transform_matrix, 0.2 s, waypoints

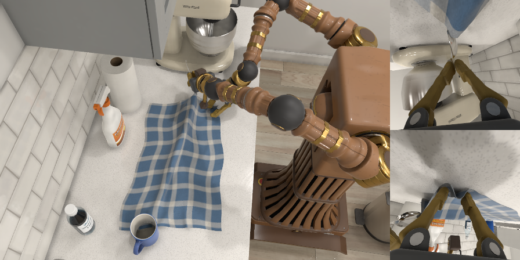R 521 -27 20, 51 30 -80, -50 87 0, 29. L 611 -113 99, 46 -68 -58, 83 56 0, 1. Camera 487 723 1118, 7 -51 -86, -99 -14 0
right matrix: -0.696 -0.501 0.514 0.521 -0.403 0.865 0.298 -0.027 -0.594 0.001 -0.804 0.020; gripper: 0.029
left matrix: -0.320 0.830 0.456 0.611 0.482 0.557 -0.676 -0.113 -0.816 0.003 -0.578 0.099; gripper: 0.001

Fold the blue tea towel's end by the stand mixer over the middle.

right matrix: -0.696 -0.501 0.514 0.521 -0.402 0.865 0.299 -0.028 -0.594 0.001 -0.804 0.018; gripper: 0.028
left gripper: 0.000
